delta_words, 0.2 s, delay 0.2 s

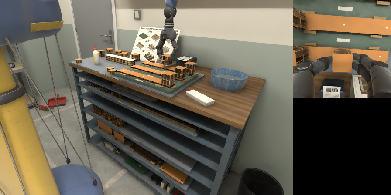R 137 264 1109, -1 100 0, -78 -1 63, 50, tips 0 -37 176, 15 36 178, -15 36 178. Base. Camera 1267, 0 46 89, 100 -1 0

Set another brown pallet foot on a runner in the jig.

R down 2 near 1 tipaway 0 close 15t500516496i500487497m500487497
